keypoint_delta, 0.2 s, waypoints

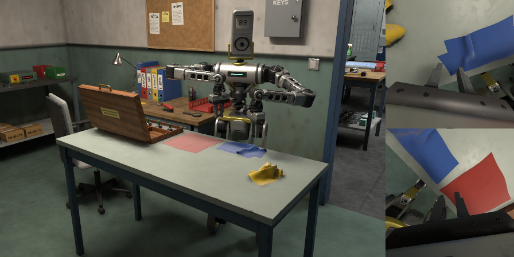R 141 507 1830, 0 100 0, -90 0 -44, 24. L 315 560 1653, 1 100 0, -27 0 96, 34. Base. Camera 680, 0 30 95, 100 1 0

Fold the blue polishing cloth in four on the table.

L492508496493500497506500501 B500500500
